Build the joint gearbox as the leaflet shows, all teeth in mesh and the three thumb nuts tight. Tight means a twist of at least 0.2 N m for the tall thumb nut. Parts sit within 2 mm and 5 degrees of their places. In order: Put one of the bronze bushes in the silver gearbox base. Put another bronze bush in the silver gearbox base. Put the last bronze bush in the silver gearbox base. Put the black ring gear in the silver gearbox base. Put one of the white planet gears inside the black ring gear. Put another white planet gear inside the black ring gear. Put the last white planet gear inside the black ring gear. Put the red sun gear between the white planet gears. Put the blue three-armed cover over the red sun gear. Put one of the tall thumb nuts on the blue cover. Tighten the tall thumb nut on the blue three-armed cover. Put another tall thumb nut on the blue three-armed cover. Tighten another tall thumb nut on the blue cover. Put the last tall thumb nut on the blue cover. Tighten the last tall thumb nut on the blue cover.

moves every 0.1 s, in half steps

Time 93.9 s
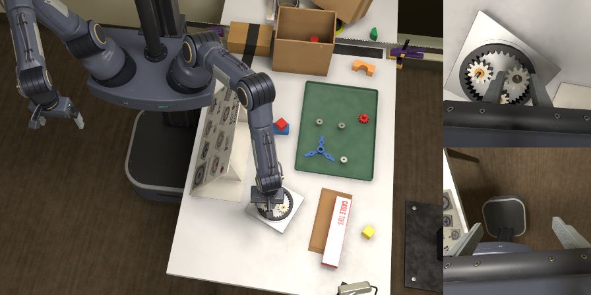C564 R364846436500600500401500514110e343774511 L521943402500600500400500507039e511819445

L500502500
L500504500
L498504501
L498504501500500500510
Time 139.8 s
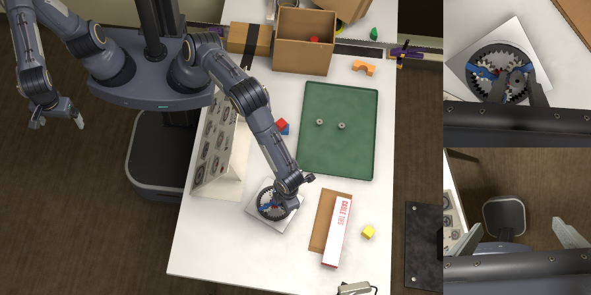C564 R364846436500600500401500514110e343774511 L537938401499600501546501411031e505820441

L499498503500390500500
L499498503502392499469
L498498501502404499500
L500498500499418498500
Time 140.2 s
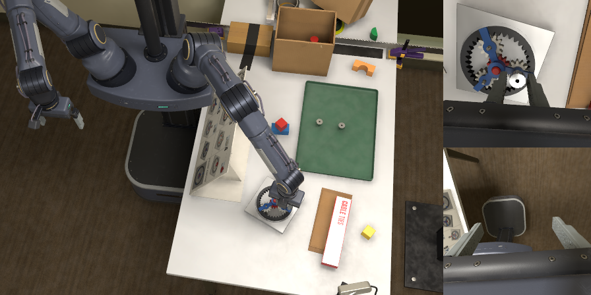C564 R364846436500600500401500514110e343774511 L537938401499600501594501466031e499821437

L501498502499450498500
hold
L499498503
L499498503500500500500
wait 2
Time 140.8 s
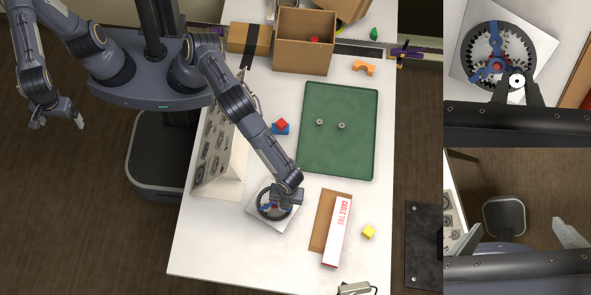C564 R364846436500600500401500514110e343774511 L537938401500600500598500481023e497822436

L499498503500532500500
L499498503500566500500
L499498503500590500500
L499498503500602500500
